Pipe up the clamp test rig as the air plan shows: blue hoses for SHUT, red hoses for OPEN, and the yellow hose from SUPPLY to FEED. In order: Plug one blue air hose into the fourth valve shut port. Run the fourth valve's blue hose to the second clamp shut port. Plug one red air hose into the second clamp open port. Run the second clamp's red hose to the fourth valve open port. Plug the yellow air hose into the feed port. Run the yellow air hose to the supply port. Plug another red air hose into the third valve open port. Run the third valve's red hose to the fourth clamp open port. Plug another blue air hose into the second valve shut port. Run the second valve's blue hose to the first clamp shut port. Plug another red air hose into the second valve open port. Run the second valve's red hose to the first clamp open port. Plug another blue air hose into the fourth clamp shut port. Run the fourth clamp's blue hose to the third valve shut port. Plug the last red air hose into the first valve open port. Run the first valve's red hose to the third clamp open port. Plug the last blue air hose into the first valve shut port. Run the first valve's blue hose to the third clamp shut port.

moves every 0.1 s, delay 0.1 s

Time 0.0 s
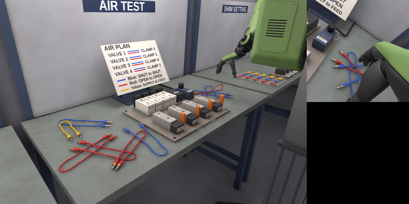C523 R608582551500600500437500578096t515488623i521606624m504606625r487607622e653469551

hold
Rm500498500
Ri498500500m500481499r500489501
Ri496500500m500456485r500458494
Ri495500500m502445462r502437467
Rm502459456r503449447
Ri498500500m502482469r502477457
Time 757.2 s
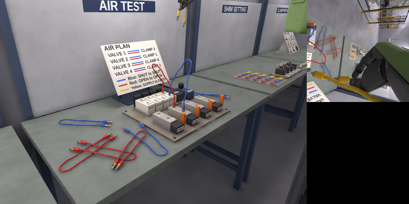C523 R536492550427568506497505400000t519539624i521557626m506532590r490539607e606449511

hold
hold
hold
hold
hold
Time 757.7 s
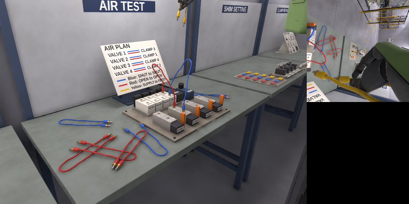C523 R537492550427568506497505400000t519539624i521557626m506532590r490539607e606449511

hold
hold
hold
hold
hold
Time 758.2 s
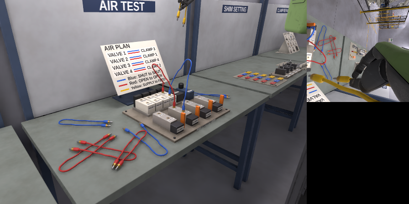C523 R537492550427568506497505400000t519539624i521557626m506532590r490539607e606449511

hold
hold
hold
hold
hold
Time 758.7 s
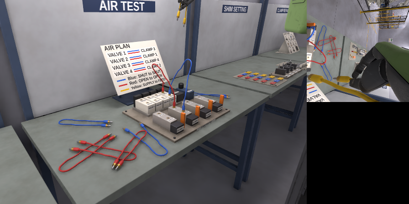C523 R537492550427568506497505400000t519539624i521557626m506532590r490539607e606449511

hold
hold
hold
hold
hold
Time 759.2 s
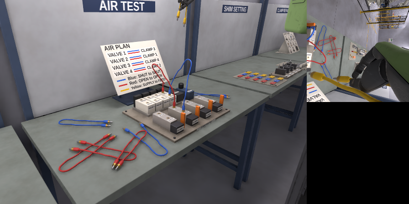C523 R537492550427568506497505400000t519539624i521557626m506532590r490539607e606449511

hold
hold
hold
hold
hold
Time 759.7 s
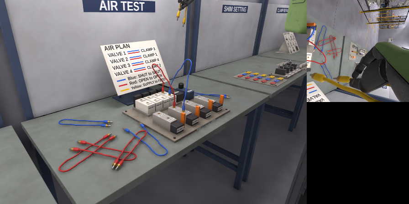C523 R537492550427568506497505400000t519539624i521557626m506532590r490539607e606449511

hold
hold
hold
hold
hold
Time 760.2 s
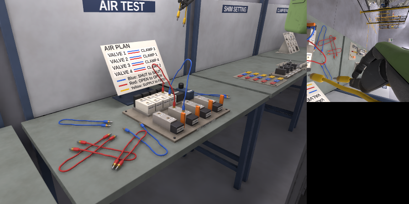C523 R537492550427568506497505400000t519539624i521557626m506532590r490539607e606449511

hold
hold
hold
hold
hold
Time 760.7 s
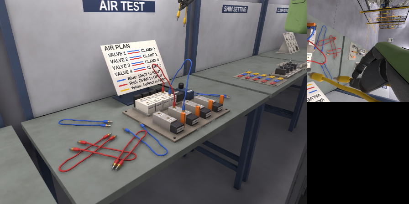C523 R537492550427568506497505400000t519539624i521557626m506532590r490539607e606449511

hold
hold
hold
hold
hold
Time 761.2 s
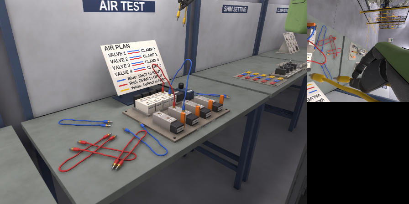C523 R537492550427568506497505400000t519539624i521557626m506532590r490539607e606449511

hold
hold
R500502500500501500500
R500504501
R500507501500502499500
